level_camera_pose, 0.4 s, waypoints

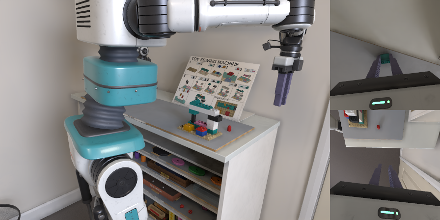R 437 227 872, -1 100 0, 77 0 64, 26. L -130 370 1480, 0 100 0, 96 0 -28, 31. Base. Camera 395, 1 30 95, 100 -5 0
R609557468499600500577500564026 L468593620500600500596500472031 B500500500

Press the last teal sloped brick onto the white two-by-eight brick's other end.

L467590620500600500596500472000
